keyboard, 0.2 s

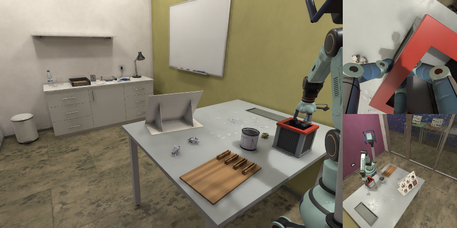R 769 450 1017, 10 99 9, -84 14 -53, 4, tips 0 -17 144, 5 4 139, -5 4 140. Base. Camera 594, 0 36 93, 100 -1 0

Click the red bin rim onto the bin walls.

> z5 thumb 0 -17 11
